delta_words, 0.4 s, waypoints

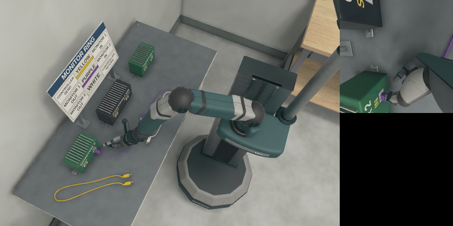R -282 1398 526, -95 19 -23, 13 96 25, 15, tips 15 26 125, 15 68 125, 6 44 74. Base. Camera 1454, 3 89 46, 100 -3 0

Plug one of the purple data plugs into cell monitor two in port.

R right 36 up 28 away 3 tipaway 17 ccw 18 tipright 3 close 1t500500500i499500500m500500500 B500500500
